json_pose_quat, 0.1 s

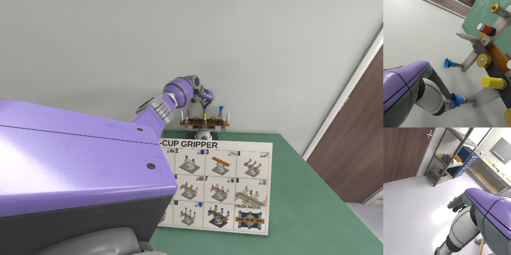R 379 -440 475, 0 0 -100, 98 -18 0, 96, tips 15 -12 123, 21 106 124, 4 106 125, -13 107 122. L 548 724 218, 19 56 -81, -96 27 -4, 0, tips 14 -38 124, 16 -55 125, 6 -43 73, -10 -40 66. Base. Head 63 32. Camera 125 78 518, 39 76 -52, 89 -45 0
{"right": {"position": [0.379, -0.440, 0.475], "rotation": [0.000, -0.767, -0.642, 0.000], "gripper": 0.096, "thumb": [0.015, -0.012, 0.123], "index": [0.021, 0.106, 0.124], "middle": [0.004, 0.106, 0.125], "ring": [-0.013, 0.107, 0.122]}, "left": {"position": [0.548, 0.724, 0.218], "rotation": [0.258, -0.580, 0.753, 0.174], "gripper": 0.000, "thumb": [0.014, -0.038, 0.124], "index": [0.016, -0.055, 0.125], "middle": [0.006, -0.043, 0.073], "ring": [-0.010, -0.040, 0.066]}, "base": [0.000, 0.000, 0.000], "head": [1.101, 0.550]}

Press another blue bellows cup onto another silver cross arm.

{"right": {"position": [0.380, -0.438, 0.475], "rotation": [0.000, -0.767, -0.642, 0.001]}, "left": {"position": [0.549, 0.723, 0.220], "gripper": 0.026, "thumb": [0.015, -0.016, 0.124], "index": [0.014, -0.079, 0.126], "ring": [-0.010, -0.040, 0.067]}, "head": [1.099, 0.550]}
